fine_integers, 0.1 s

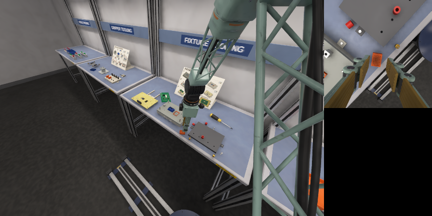R 568 307 950, 1 0 -100, -95 -31 -1, 44. Camera 55 246 1590, 66 32 -68, 44 -90 0
56811,30677,95040,-25441,18379,-79,4382

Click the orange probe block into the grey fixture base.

56802,31268,93534,-25447,18378,-78,4381
